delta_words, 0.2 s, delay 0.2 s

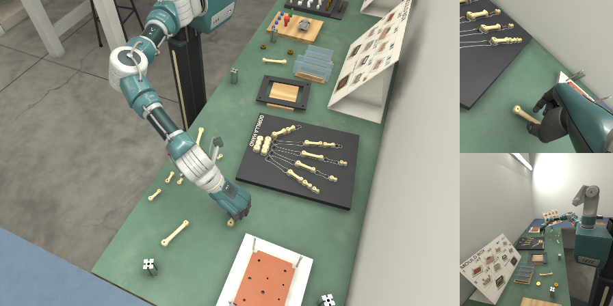R 10 849 432, -1 100 0, 93 1 -37, 10, tips 15 29 124, 15 64 125, 6 44 75, -10 40 66, -21 39 60. Base. Camera 877, -1 80 60, 100 1 0

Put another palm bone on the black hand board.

R left 1 down 15 away 1 tipaway 0 open 1t500500500i500500500m500500500r500500500l501499499 B500500500
